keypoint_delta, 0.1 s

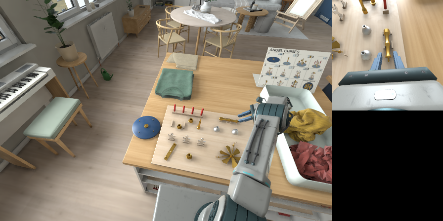R 467 726 588, -70 70 15, 21 0 98, 32. Base. Head 10 48. Camera 783, 0 74 67, 100 0 0

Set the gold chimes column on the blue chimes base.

R487512503
